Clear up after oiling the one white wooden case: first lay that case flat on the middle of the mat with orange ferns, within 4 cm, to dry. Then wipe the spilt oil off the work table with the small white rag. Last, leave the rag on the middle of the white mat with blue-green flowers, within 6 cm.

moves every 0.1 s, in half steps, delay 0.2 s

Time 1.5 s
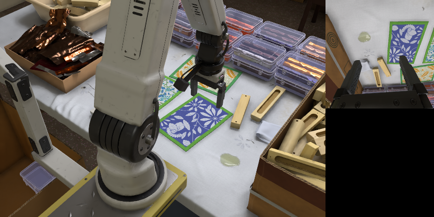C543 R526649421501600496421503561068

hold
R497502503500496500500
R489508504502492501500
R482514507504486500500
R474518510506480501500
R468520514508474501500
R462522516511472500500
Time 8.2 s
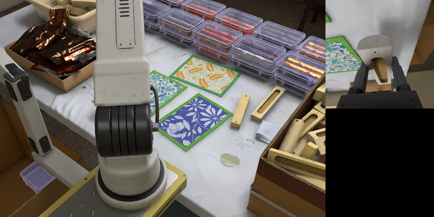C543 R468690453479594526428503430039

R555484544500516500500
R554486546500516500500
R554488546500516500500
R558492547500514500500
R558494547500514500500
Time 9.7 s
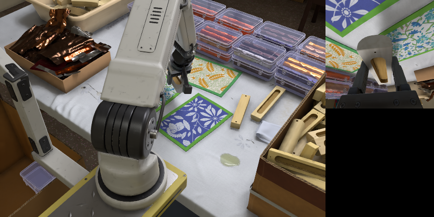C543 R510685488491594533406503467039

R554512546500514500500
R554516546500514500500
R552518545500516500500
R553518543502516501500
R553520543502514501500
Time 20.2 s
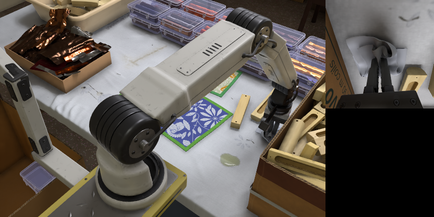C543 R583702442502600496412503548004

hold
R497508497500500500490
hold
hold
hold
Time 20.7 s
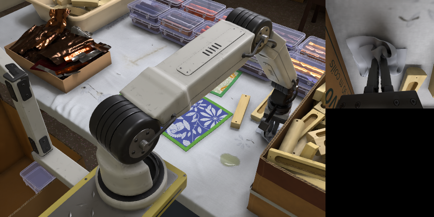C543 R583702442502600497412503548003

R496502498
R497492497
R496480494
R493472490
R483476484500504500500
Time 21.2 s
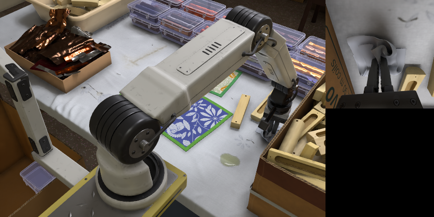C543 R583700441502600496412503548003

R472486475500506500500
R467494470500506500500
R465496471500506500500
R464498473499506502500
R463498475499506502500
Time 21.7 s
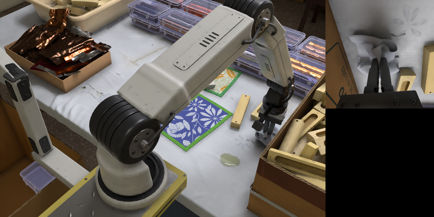C543 R576696435502600496414503552003

R463500475500506500500
R463500475500506500500
R462504477500508500500
R461508479500508500500
R461512479500508500500
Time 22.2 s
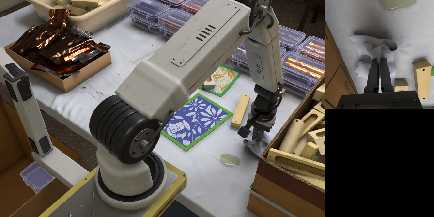C543 R566697428501600496418503557003

R464514478500508500500
R473516482500506500500
R484520486
R491520492
R493516495
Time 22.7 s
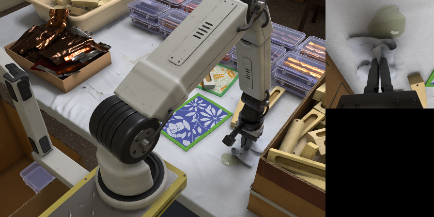C543 R558700423501600496421503561003

hold
R498504499
hold
hold
R495502496
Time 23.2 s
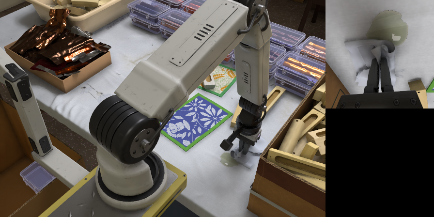C543 R557703423501600496421503561003

R493504490
R489504484
R485506480
R482506477
R478504475
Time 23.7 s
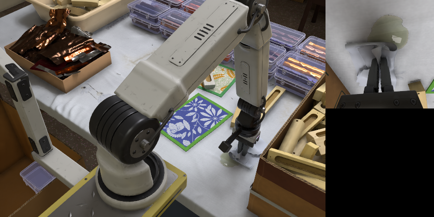C543 R555703420502600497421503561003

R476504474
R478504475
R479504473
R479506473
R479504473
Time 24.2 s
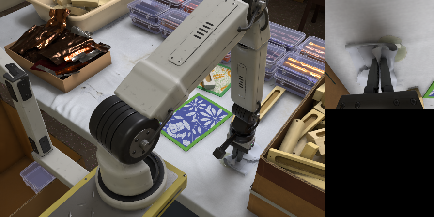C543 R550703414502600497421503561003

R479504473
R479504473
R478504475
R479504478
R482506481
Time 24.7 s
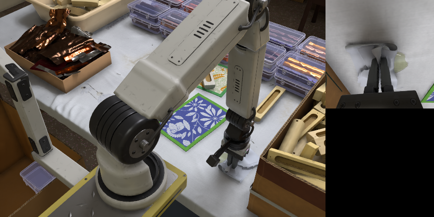C543 R546703408502600497421503561003

R487506485
R489506486
hold
hold
hold
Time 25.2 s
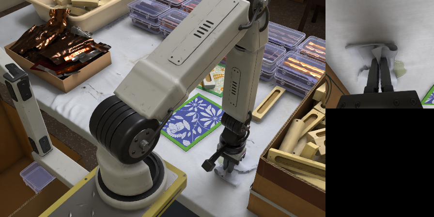C543 R543703406502600497421503561003

hold
hold
hold
hold
hold
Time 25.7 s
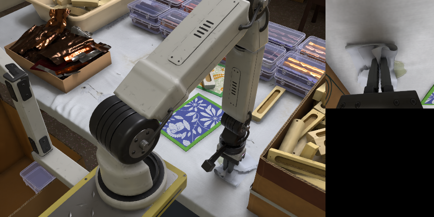C543 R543703406502600497421503561003

hold
hold
hold
R491506496
R486506496
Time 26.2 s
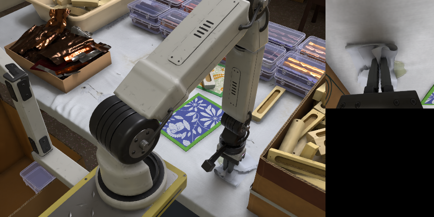C543 R543703406502600497421503561003

R481506503
R481504509
R489504519
R501504527
R511504529
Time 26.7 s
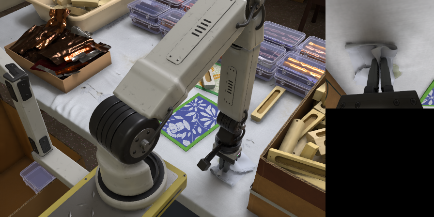C543 R540703407501600496421503561003

R517504527
R521504527
R522504525
R522504525
R521504527
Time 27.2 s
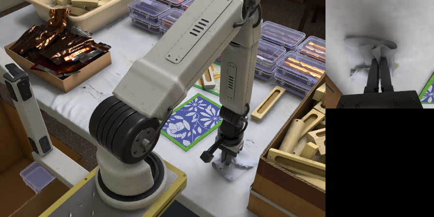C543 R544703414501600496421503561003

R520504524
R520504524
R517504527
R509504528
R498504525
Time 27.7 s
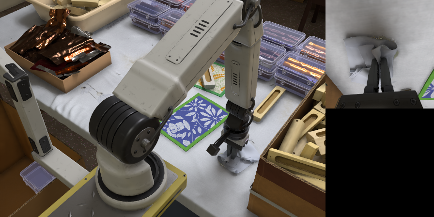C543 R548703420501600496421503561003

R489504519
R482504507
R476504496
R475504487
R478504480
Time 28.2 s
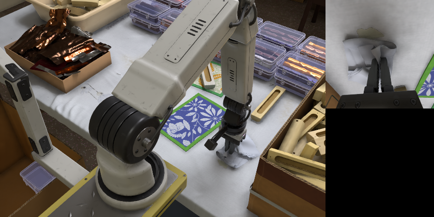C543 R545703423502600497421503561003

R478504475
R477504472
R478504475
R479504473
R477504472
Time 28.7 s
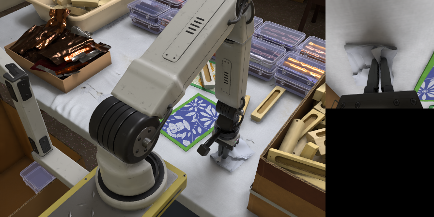C543 R540703418502600497421503561003

R478504475
R481504479
R483506479
R486506483
R489506484
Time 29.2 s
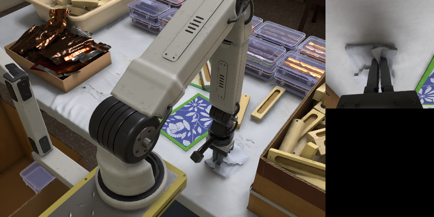C543 R536703412502600497421503561003

R493506490
hold
hold
hold
R498506499
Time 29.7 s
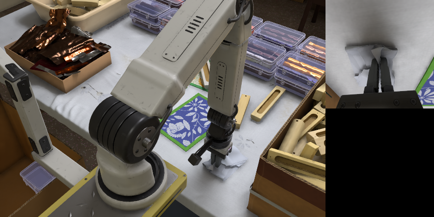C543 R535703411502600497421503561003

R501506503
R504506511
R507506518
R510504526
R509504530
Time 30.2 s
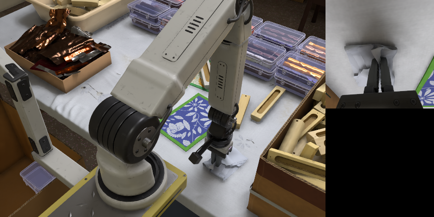C543 R536703413501600496421503561003

R503506532
R499504532
R495504531
R490506528
R484506526
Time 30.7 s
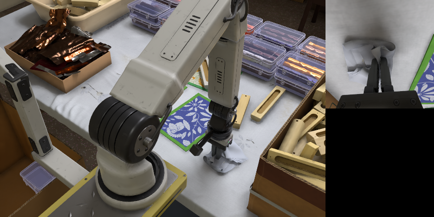C543 R536703420501600496421503561003

R481504522
R478504521
R479504519
R480504515
R483504514
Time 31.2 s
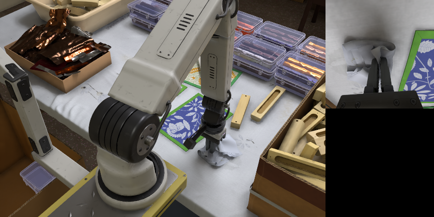C543 R531703425501600496421503561003

R486502511
R490502509
hold
hold
hold
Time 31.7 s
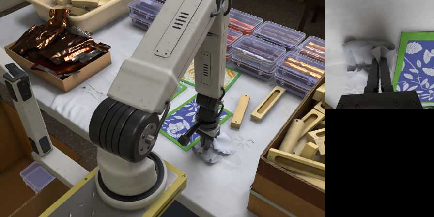C543 R529703428501600496421503561003

R501502498
R503504493
R506504485
R509504480
R512504477
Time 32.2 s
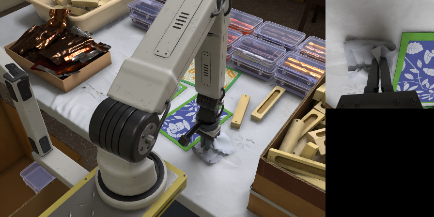C543 R529703427501600497421503561003

R513504475
R516504474
R518504475
R519504476
R521504477
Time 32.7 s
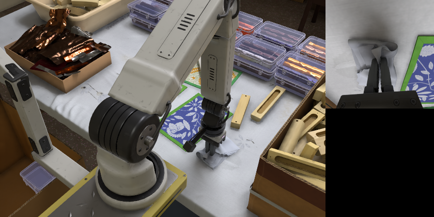C543 R533703421501600497421503561003

R523506477
R523506477
R522506479
R522506479
R524506480
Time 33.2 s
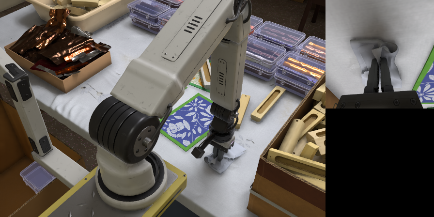C543 R538703416501600497421503561003

R525506478
R523506477
R522506479
R522504479
R523504482
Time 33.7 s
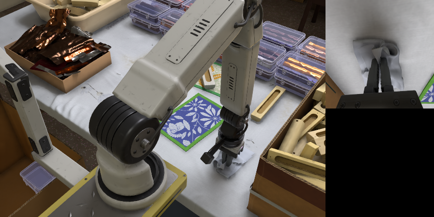C543 R544703411501600497421503561003

R525504487
R527504494
R527504503
R526504511
R518504519
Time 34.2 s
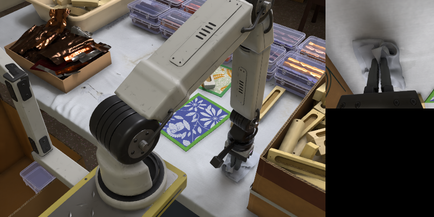C543 R550703409501600496421503561003

R508504526
R497506527
R488506527
R483506523
R480506520
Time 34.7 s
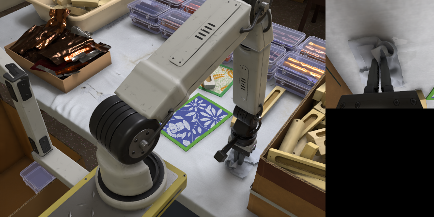C543 R551703414501600496421504561003

R477506518
R474506519
R474506519
R474506519
R474506519
